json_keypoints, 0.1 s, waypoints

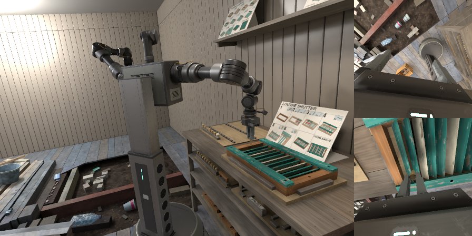R 108 -616 143, 0 0 -100, -64 -77 0, 16. L 335 493 468, 0 0 -100, 0 -100 0, 110. Base. Camera -1005 -881 560, 80 54 -24, 54 -84 -11
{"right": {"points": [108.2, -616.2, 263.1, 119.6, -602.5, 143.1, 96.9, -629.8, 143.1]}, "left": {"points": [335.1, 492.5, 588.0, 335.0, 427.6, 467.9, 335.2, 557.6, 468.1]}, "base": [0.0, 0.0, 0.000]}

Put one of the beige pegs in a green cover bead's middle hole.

{"right": {"points": [72.7, -627.5, 263.8, 79.5, -619.5, 143.8, 66.4, -635.2, 143.7]}, "left": {"points": [336.0, 491.9, 587.7, 335.4, 427.0, 467.6, 336.3, 557.0, 467.8]}}
